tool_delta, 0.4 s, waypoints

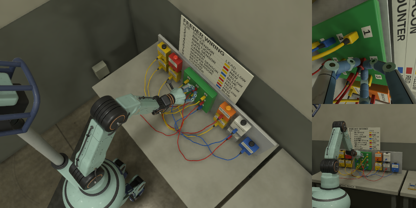R 144 1143 574, 78 36 50, 59 -67 -44, 11, tips 0 -18 144, 6 3 142, -14 9 145. Base. Camera 1343, -5 92 40, 100 5 0

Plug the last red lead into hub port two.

R501496459506505498499t500501502i503503505m501499502 B500500500
